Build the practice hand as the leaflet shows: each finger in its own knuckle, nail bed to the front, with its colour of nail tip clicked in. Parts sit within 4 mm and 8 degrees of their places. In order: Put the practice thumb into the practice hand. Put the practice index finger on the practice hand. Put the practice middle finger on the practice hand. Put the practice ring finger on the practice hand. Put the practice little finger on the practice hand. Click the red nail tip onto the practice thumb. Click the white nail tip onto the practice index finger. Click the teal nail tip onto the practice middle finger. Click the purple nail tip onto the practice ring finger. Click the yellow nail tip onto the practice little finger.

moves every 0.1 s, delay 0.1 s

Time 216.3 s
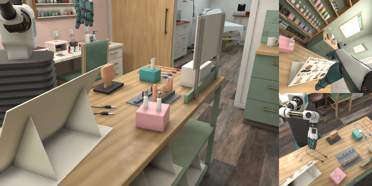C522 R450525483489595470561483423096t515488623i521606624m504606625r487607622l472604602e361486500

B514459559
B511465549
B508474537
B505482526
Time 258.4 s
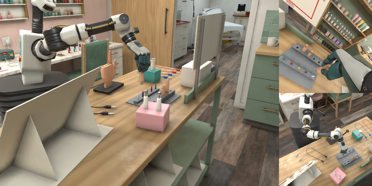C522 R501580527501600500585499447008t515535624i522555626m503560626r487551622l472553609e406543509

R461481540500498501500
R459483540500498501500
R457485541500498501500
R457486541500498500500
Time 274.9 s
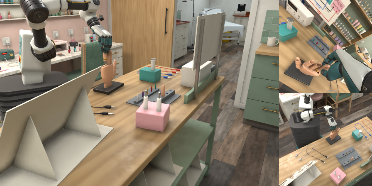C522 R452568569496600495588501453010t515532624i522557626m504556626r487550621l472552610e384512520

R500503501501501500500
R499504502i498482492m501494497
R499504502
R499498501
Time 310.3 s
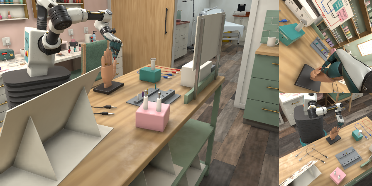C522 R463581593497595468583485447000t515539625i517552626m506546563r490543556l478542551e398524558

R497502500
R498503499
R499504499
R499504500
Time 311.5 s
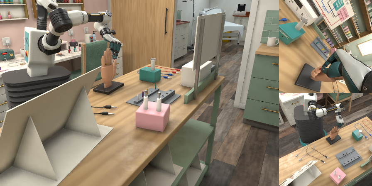C522 R462582593497595468583485447000t516539625i517551626m506546563r490543556l478542551e398527557

Rt501507498i501494498
Rt500499500i500501500
Rt500496500i499502500
Rt500494500i499504500
Rt500488499i498513499m500498504r500498504l500499501
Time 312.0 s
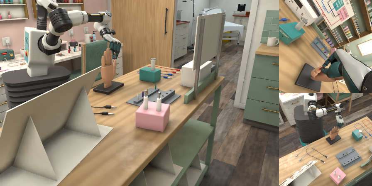C522 R462582593497595468583485447000t516537625i516554626m506546563r490543556l478542551e398527557

Rt499491499i498512499m500497505r500499503l500498505
Rt499496500i499507500m500499505r500498507l500499504
Rm500500503r500499504l500499503
Ri500499500m500500502l500500502
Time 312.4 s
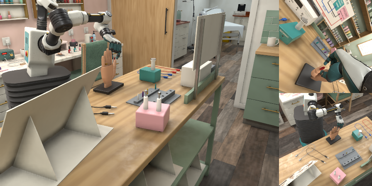C522 R462583593497595468583485447012t515528624i515565625m506543567r490541560l478540555e399527557

R500496501t500501500m500500502r500500502
R503489503m500500502r500500502l501500502
R508482504m500500502r500500502
R521483499501499499500m500500502r500500502l500500502
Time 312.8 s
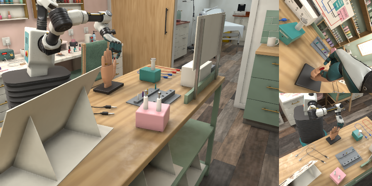C522 R463581593497595468583485447010t515529625i515565625m506543569r490540564l478540557e398525558

R535490490503499499500m500500502r500500502l500500502
R543498483503499499500m500500502
R545503479503499498500m500500502
R540504481502499498500m500500502
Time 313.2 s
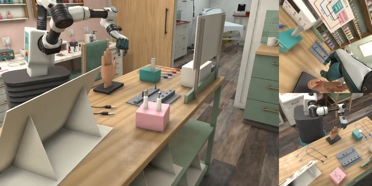C522 R476577590497596471584486447010t515529624i515565625m507543572r490540566l478540559e400523561

R534505483502500498500
R527503487m500501501
R521502491
R511499496501499499500
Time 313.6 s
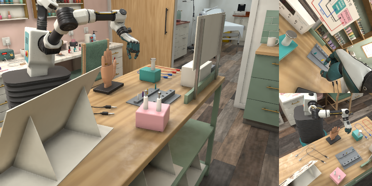C522 R491580583499596474584487447010t515529624i515565625m507543574r490540566l478540559e405526563

R503498499
hold
hold
hold
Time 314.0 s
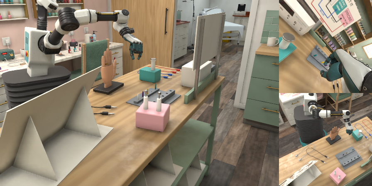C522 R494580582500597474584487447010t515529624i515565625m507544574r490540566l478540559e406526564

B500501495
B501502481
B503503463
B504504449
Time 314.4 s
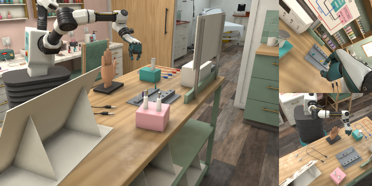C522 R492580576499597474582486444010t515529624i515565625m507544574r490540566l478540559e404526562

B504505446
B503504453
B502503469
hold
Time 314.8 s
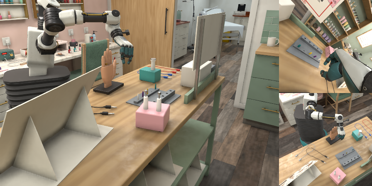C522 R480580555495597475573486433010t515529624i515565625m507544574r490540566l478540559e392526553

hold
hold
hold
hold
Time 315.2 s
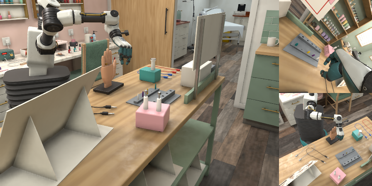C522 R480580554495597475573486433010t515529624i515565625m507544574r490540566l478540559e390526553

hold
R503501493501500499500t500499500i500501500
R508504484502500499500
R514509474503500498500
R517512468503499497500
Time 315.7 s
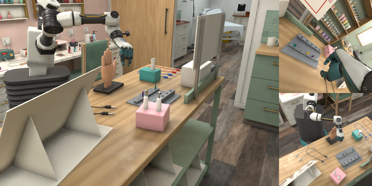C522 R482582550496597477573487432011t515528624i515565625m507544574r490540566l478540559e390528551

R518518462503499497500
R518522460503499497500
R519525464502500497500
R518526470502500497500
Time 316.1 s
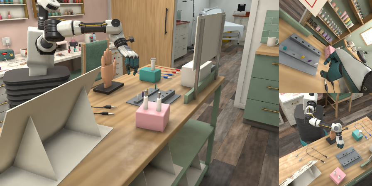C522 R490591534499598482573488433012t515528624i515566625m507544574r490540566l478540559e393538547

R514525476502500498500
R510524481502500498500
R506520489
R502517494
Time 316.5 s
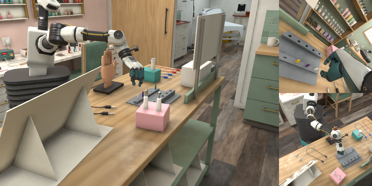C522 R497602525501599485572488432012t515528624i515566625m507544574r490540566l478540559e398543548

R500509499500499499500
R498502500
hold
hold
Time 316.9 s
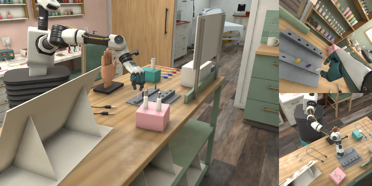C522 R497606524502599485573488433012t515528624i515566625m507544574r490540566l478540559e399545547

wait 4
R497497501
hold
hold
hold
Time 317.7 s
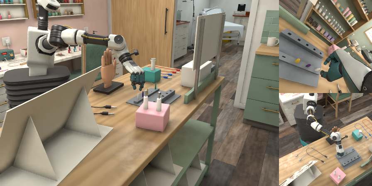C522 R497605524503599485573488433012t515528624i515566625m507544574r490540566l478540559e398545547

R500507500500501500500
R501515499
R501519499
R499515500
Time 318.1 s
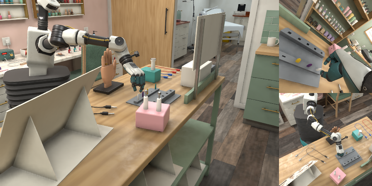C522 R498609523502599485572488432012t515528624i515566625m507544574r490540566l478540559e400545548

R498509500
hold
hold
hold
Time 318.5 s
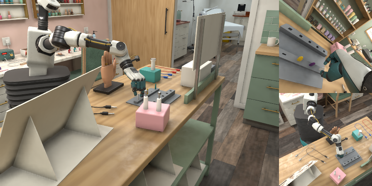C522 R498614523502599485572488432012t515528624i515566625m507544574r490540566l478540559e401547549

Rt500506500i500495500
hold
Ri500495500
Rt500505500i501495500
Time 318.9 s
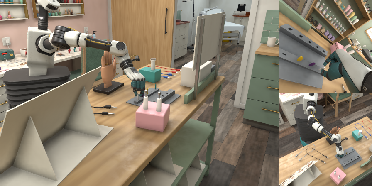C522 R498613523502599485572488432005t515533625i515561626m507544574r490540566l478540559e401547549

Rt500504500i501495500
Rt500505500i501495500
Rt500505500i500495500
Rt500505500i500495500
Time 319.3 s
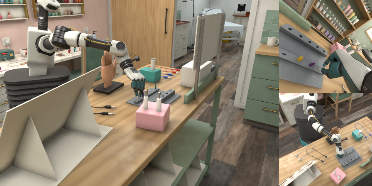C522 R498613523502599485572488432000t515538625i516556626m507544574r490540566l478540559e401547549

Rt500503500
Rt501509497i502490496m500500499r500500499l501500499
Rt502517493i503482492m500500497r500500497l500500497
Rt503523489i504478489l501500497
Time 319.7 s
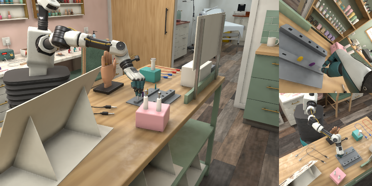C522 R498613523502599485572488432000t515539625i516553626m507544573r490540566l479540559e401547549

R498496501m500500497r500500497
R497491501t503523490i504478490m500500497r500500497l501501498
R497486501m500500497l500500498
R497482501i503477489m500500497r500500497l500500498
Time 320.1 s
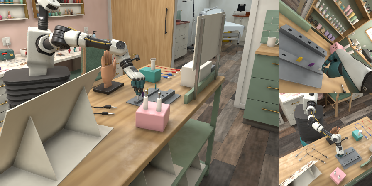C522 R498612523502599485572488432000t515541624i517553626m507544569r490540562l479540556e401546549

R496475503m500500497r500500497l500500498
R493468506
R489462511500499500500m500500497r500501497l500501498
R485457516
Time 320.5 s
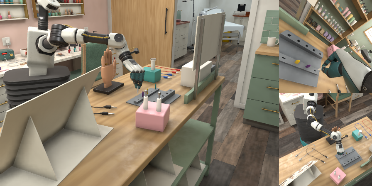C522 R497602525502599485572488432000t515541624i518553626m507544566r490540559l479540553e399544548

R482455522500499500500
R480455527500499500500i503477489m500501498r499501499l500501499
R477457531500498501500
R475458534500498501500
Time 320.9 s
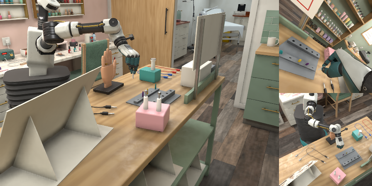C522 R490584534503599485574487433000t515541624i517553626m507545563r490541557l478541552e392540545

R474462534500498501500t504522491r500502499
R473466535501498500500
R472468536501498500500
R472470537
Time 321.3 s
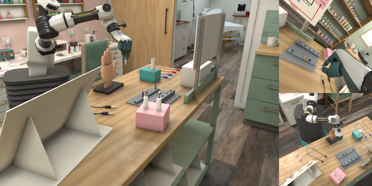C522 R480570547504599485576488436000t515541624i517553626m507545563r490543556l478542551e385534545

R471471537500498501500
R470473538
R469476539500498500500
R470481540500498500500
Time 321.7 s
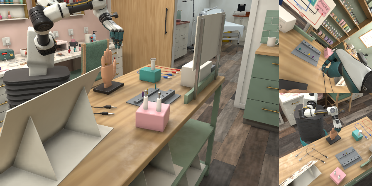C522 R468559562503599485577488437000t515541624i517553626m507545563r490543556l478542551e378524548

R472486538501497501500
R476492534
R482499527501498500500
R488506519
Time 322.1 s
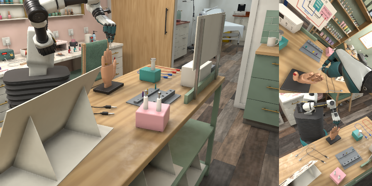C522 R458555577504599485579488440000t515541624i517553626m507545563r490543556l478542551e371514554

R493508510
hold
Rt505522490
hold
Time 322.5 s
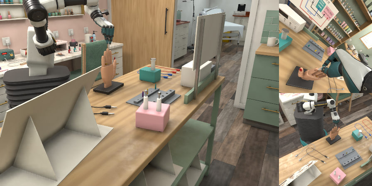C522 R456558580504599486579488440000t515541624i517553626m507545563r490543556l478542551e369513555

hold
R498500502499499499500
R497502503498497498500
R497504504497496497500
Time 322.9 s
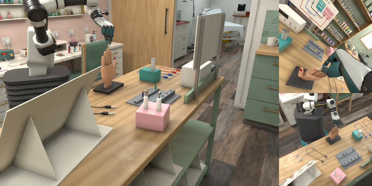C522 R456558581505599485580487441000t515541624i517553626m507545563r490543556l478542551e369513555

R497504503498497497500
R498505502
R499504501
R501504501
